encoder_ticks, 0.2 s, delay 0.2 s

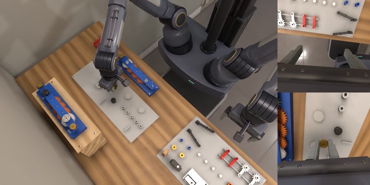R joints 5 38 30 81 -37 77 -70, 521 -143 62, 0 0 -100, 97 22 0, 21. L joints 11 -5 1 98 -20 83 -8, 342 355 170, 0 0 -100, 0 -100 0, 110. Torso joints 381. Base. Camera 723 279 990, -26 -32 -91, -71 70 -4
2101,2475,2384,2968,1623,2921,1254,21,2172,1996,2063,3165,1823,2996,1959,110,381,0,0,2048

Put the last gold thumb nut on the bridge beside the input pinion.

2103,2461,2444,3013,1606,2933,1044,17,2172,1996,2063,3165,1823,2996,1959,110,381,0,0,2048
